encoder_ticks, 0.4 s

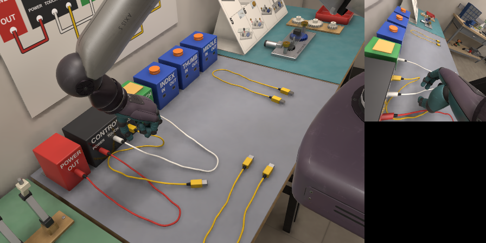R joints -2 64 36 87 118 -75 -5, 523 123 897, 16 6 -99, -31 -95 -11, 25, tips 15 27 124, 24 67 125, 7 67 125, -10 40 66, -21 39 60. Torso joints 789. Base. Camera 43 451 1394, 55 -54 -64, -75 -66 -8
2028,2777,2461,3035,3391,1197,1997,25,15,27,124,24,67,125,7,67,125,-10,40,66,-21,39,60,789,0,0,2048

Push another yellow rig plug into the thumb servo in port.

2141,2733,2503,3141,3564,1337,2345,25,15,27,124,24,67,125,7,67,125,-10,40,66,-21,39,59,789,0,0,2048
